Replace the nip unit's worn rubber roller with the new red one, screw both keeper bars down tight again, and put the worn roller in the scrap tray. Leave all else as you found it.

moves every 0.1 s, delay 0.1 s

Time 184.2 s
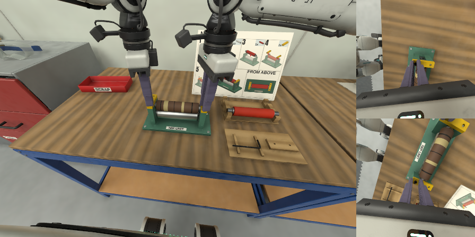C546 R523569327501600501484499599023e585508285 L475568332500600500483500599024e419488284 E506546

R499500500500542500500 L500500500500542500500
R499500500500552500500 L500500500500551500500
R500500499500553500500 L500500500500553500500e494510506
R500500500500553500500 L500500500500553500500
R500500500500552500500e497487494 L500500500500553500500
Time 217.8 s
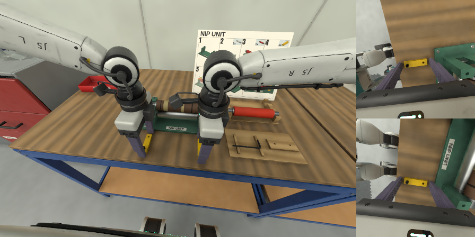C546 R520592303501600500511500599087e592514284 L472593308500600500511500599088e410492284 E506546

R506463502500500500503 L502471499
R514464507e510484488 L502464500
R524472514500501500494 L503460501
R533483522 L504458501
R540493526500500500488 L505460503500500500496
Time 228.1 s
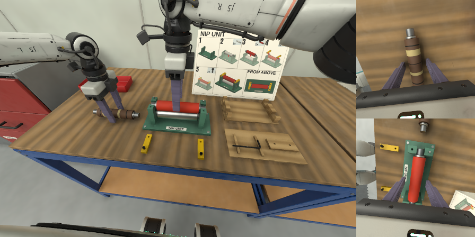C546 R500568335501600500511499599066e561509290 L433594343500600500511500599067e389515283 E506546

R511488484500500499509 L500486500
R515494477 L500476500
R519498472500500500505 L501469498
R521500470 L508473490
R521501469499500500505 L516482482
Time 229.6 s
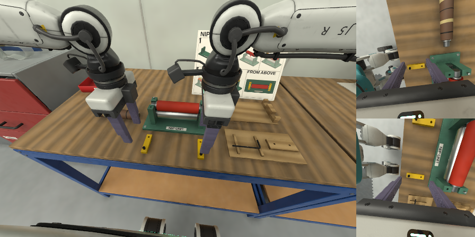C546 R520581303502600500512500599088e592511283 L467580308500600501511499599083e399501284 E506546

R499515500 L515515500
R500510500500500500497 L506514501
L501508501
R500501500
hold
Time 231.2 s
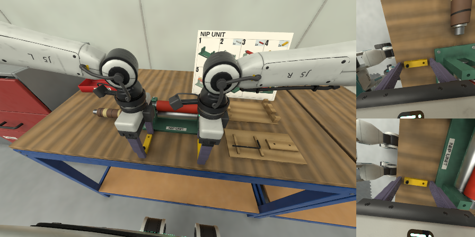C546 R520596303502600500511500599090e592517285 L472595308500600500511500599090e403506289 E506546

hold
R500500500 L500500500
hold
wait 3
R500493500 L500493500
R500484500 L500484501e500491494
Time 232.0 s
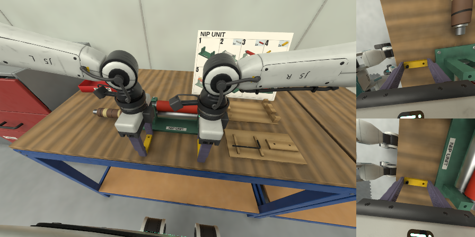C546 R520595303502600500511500599073e592516285 L472595308500600500511500599074e403505289 E506546

R500470500e501483493 L500470500
R500457499 L500457499
R500449499 L500449499
R500448501 L500448501
R501455509 L501455510
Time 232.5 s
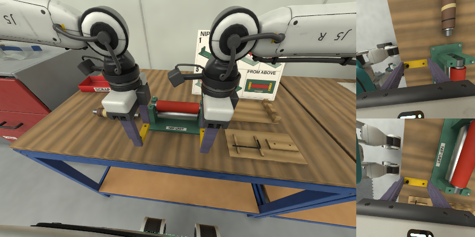C546 R520574303502600500511500599073e592506281 L472574308501600500511500599074e402497282 E506546

R502466520 L502466521
R504480535 L504480536
R505491545e487501506 L506491547
R506498549 L507497550
R505500546 L506499546
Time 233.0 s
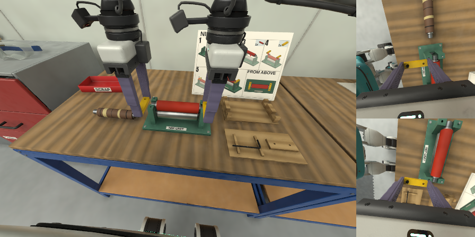C546 R522561320502600499511501599073e585505283 L474560325500600499511501599074e411497288 E506546

R504501534 L504501534
R502500521 L502501521
R501499510 L501500510
R500500503 L501500503501501500500
hold
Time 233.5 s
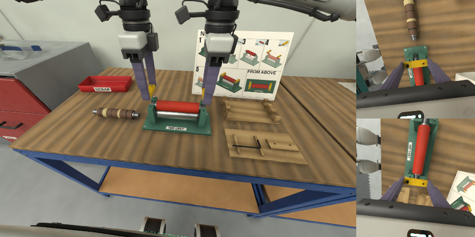C546 R523561333502600500511500599073e580506286 L476561338500600500511500599074e417499292 E506546

hold
hold
R500505500 L500505499
R500511500 L500511499500499500500
R501515501 L500515499
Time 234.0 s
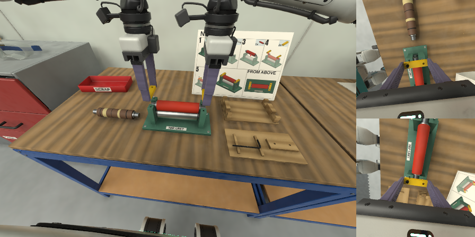C546 R523563333502600500511500599073e581507286 L476563338500600500511500599074e417499292 E506546

R501516502 L501516500e498502501
R501513501 L500513500
R500509500 L500509500
R500507500 L500507500
R500507501 L500507500
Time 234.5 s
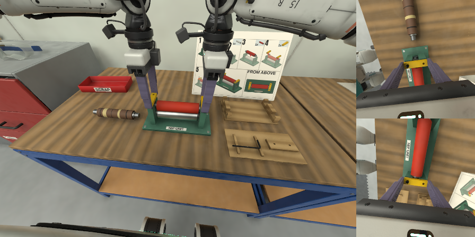C546 R524570334502600500511500599073e582511287 L476570338500600500511500599074e416501293 E506546

hold
R500501500
hold
hold
R501500500500500500514 L501500500500500500514
R501500501500500500512 L501500500500500500512
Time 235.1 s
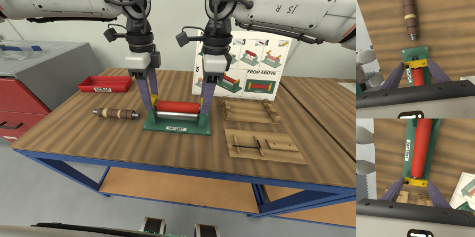C546 R524571333502600500511500599073e583511287 L476571338500600500510500599074e416501293 E506546

hold
R500500500 L500500500
hold
hold
R500496500 L500496500
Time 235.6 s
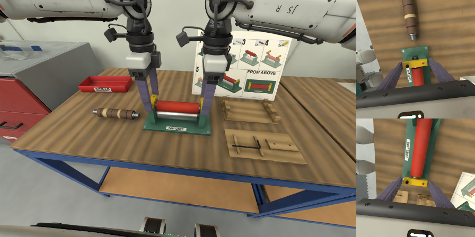C546 R524572334502600500511500599085e583511287 L476571338500600500511500599086e416501293 E506546

R500490500 L500489499
R499485499500499500486 L500484497500498500486
R499483497500496500500 L500482496500496500500
R498487492500490500460 L499486492500491500460
R498493486500484500460 L499494486500484500460
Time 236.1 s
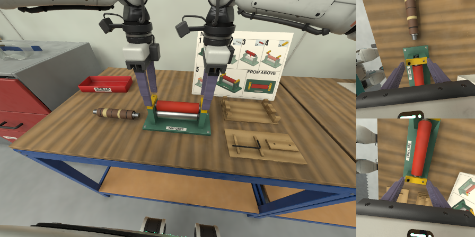C546 R523565333502600500507500600062e582508286 L476564337500600500506500600062e416498291 E506546

R499499486500484500467 L499500486500484500467
R500504491500490500500 L499504492500490500500
R499507496500496500500 L499508497500495500500
R500508499 L499509499
R500507500499500500482 L499507500500500500471
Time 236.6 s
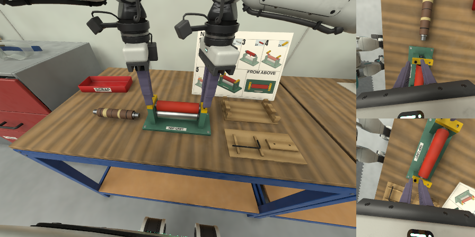C546 R522566328502600501487499599018e585509286 L475566332500600501485499599019e413497289 E506546

R500504500 L500504500
R500503501500500500500
hold
hold
R500501500
R500499500500500500519
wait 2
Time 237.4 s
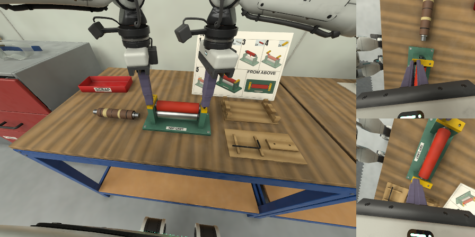C546 R523567328501600501487500599000e585510286 L475567332500600501486499599009e413497289 E506546

hold
hold
R500501499
R500502499
R500503500
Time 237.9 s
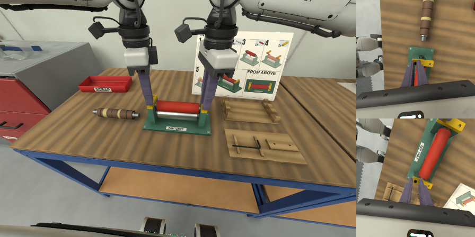C546 R523567327501600501487499599019e585510286 L475567332500600501486499599009e413497289 E506546

R500503500
R500503500
hold
hold
R500500500500500500481
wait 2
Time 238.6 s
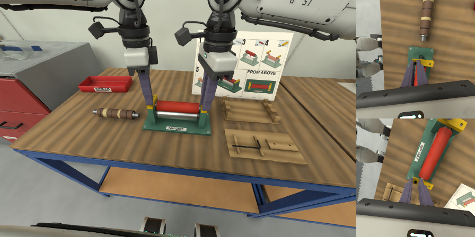C546 R523568327501600501487500599019e585510286 L475567332500600501486499599009e413497289 E506546

hold
hold
hold
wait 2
R500500500500522500500e499493497 L500502499499523500500
R500499500500545500500 L500502499499545500500
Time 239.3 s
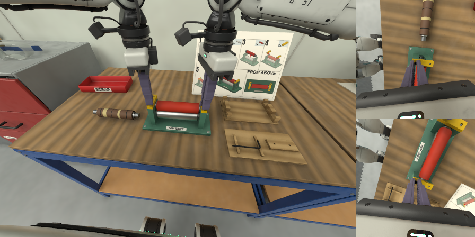C546 R523568327501600501492500600009e585509285 L475567332500600501491499600008e413498290 E506546

R500500500500552500500 L500502499500552500500
R500500500501553500500 L501502499500553500500
R500500500501553500500 L501502499499554500500e498509504
R500500500500553500500 L501502499499554500500
R500500500500553500500e496488495 L501502499500554500500
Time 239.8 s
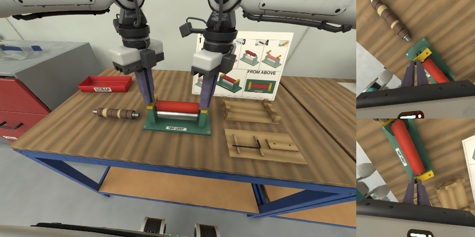C546 R523568327501600499580499561009e584504283 L476567332500600500578500562008e412503293 E506546

R500500500500553500500 L501502499499554500500
R500500500500552500500 L501502499499554500500
R501500500500552500500 L501502499499554499500
R501500500500553500500e494487494 L501502499499554499500
R501500500500553499500 L501502499500554500500
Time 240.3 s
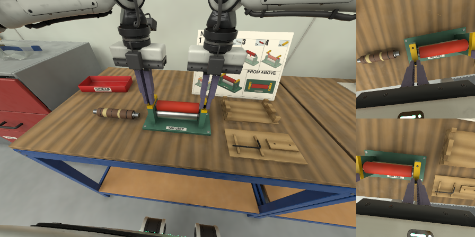C546 R523568326499600499593500464009e582498280 L476567332500600500594500466008e411509295 E506546

R501500500500553499500 L501502499500553500500e500506503
R501500500500553500500 L501502499499553500500
R501500500500553500500 L500502499499554500500
R501500500499553499500 L500502499499554500500
R501500500499552499500 L500503499499554500500
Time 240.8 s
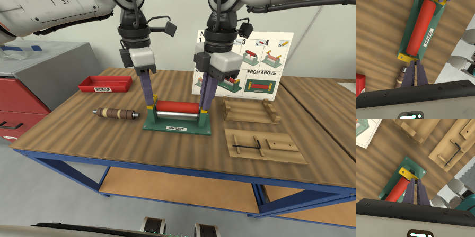C546 R523568326498600499518500402009e579492277 L476567332500600500521500402008e410513297 E506546

R501500500500549499514 L500503499499551500515e500506502
R501500500500533500508 L500503499499533500509
R501500500500510500500 L500503499499511500500
R501499500500481499500 L500503499499483500500
R500499500500458499500 L500502499500459500500
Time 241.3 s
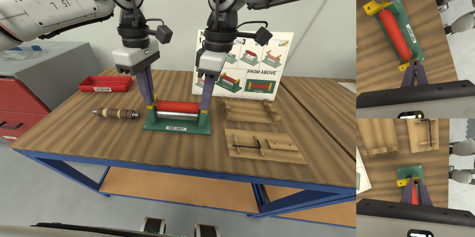C546 R523568326498600500465499406017e577489275 L476567331500600500466500406015e410515297 E506546

R500500500500449500500e507509506 L500500500500449500500
R500500499500447500500 L501499500500447500500
R500500499500447500500 L500500500500447500500
R500500501500447500500 L500500500500447500500e500490496
R500500501500447500500 L500499500500447500500
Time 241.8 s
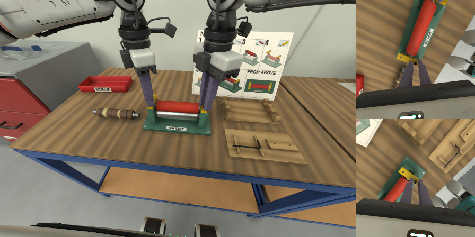C546 R524568326499600499558499419017e581496279 L476568331500600499559499419017e410511296 E506546

R500500500500447500500 L500499500500447500500
R500501500500447500500 L501500500500447500500
R500501500500448500500 L501500500500447500500
R500500500500448500500e503508504 L500500500500447500500e501489495
R500500500500447500500 L500500500500447500500
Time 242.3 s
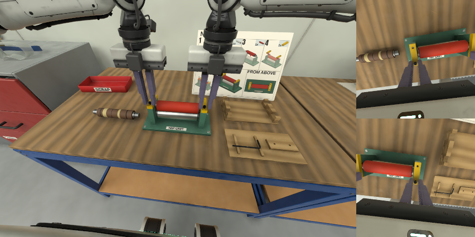C546 R524568327501600499600499507017e583502282 L476568332501600500600499508017e411506294 E506546

R500500500500447500500 L500500500500448500500
R500501500500447500500 L500500500500448500500
R500501500500447500500 L500500500500447500500
R500500500500447500500 L500500500500447500500
R500500500500447500500e501507502 L500500500500447500500e505487494
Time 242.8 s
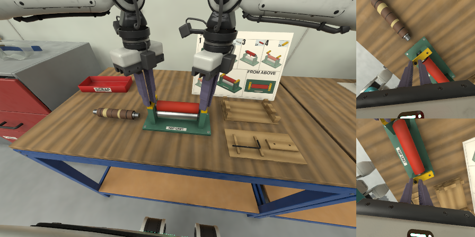C546 R523568327502600500546499589017e585508285 L476568332501600500546499589017e412502291 E506546

R499500500500451500483 L500500500500450500483
R500500500500468500500 L500499500500468500500
R500500500500486500500 L499500500500486500500
hold
R500500499500499500500
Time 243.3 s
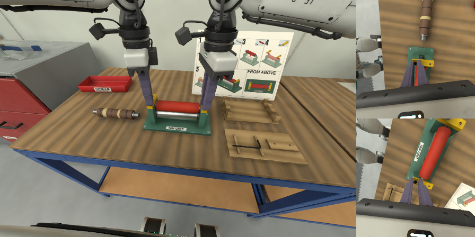C546 R523568327501600501487499599009e585510285 L475567332500600501486499599009e413497289 E506546

hold
hold
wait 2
R500500500500523500500 L500500499499523500500
R500500500500545500500 L500500499499545500500
R500500500500552500500 L500500499500553500500
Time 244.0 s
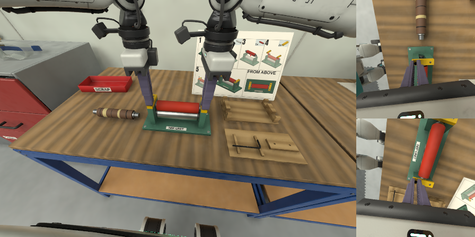C546 R523568327501600500521499598009e585508285 L475567332501600500519499598009e413500291 E506546

R500500500500553500500e497489496 L500500499500554500500
R500500500500553500500 L499500499500553500500
R500500500500553500500 L500501499500553500500
R500500500500553500500 L500500500500553500500e499508504
R500500501500553500500 L500500500500553500500
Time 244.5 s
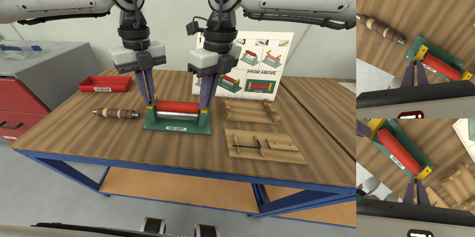C546 R523568327501600499594500534009e584503283 L476568332501600500594499535009e411505293 E506546

R500500501500553500500e495487494 L500500500500553500500
R500500501500553499500 L500501500500553500500
R501500501501553499500 L500501500500553500500
R501500501501552500500 L500500500500553500500
R501500500500552500500 L501500499500553500500e501505503
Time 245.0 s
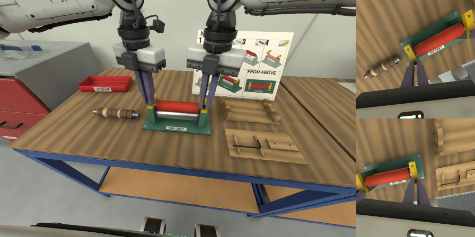C546 R523568326499600499578500438009e582497280 L476568332500600500579500439009e410511295 E506546

R501500500500553499500 L501500499500553500500
R501500500500553499500 L501500499500553500500
R501500500500553499500 L501500499499553500500
R501500500500553500500 L501500499499553500500
R501500500500549500514e490487492 L501500499500549500514e501504502
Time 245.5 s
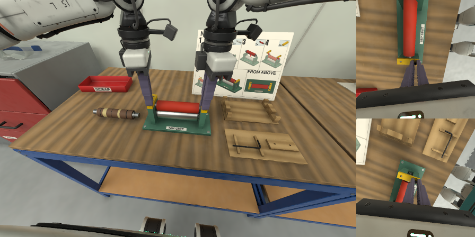C546 R523568326498600500488500401009e578491276 L476568332500600500489500401009e410515297 E506546

R501500499500532499508 L501500499500532500508
R502500499500511499500 L501500499499511500500
R501500500500482500500 L501500499499482500500
R500499500499458500500 L501500499500458500500
R500500500499448500500 L501500500500448500500
